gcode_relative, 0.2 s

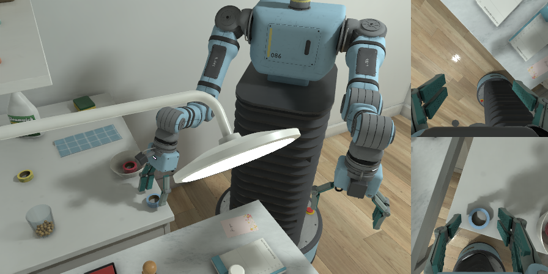R 534 -285 787, 29 -16 -94, -47 -88 0, 72. L 553 212 901, 0 0 -100, 0 -100 0, 120. Camera 1160 95 1507, -76 -27 -59, -33 94 0

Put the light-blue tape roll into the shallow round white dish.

T1 G91 G1 X0.1 Y-0.8 Z-6.9 A-0.3 B-0.3 C0.0 S71.8
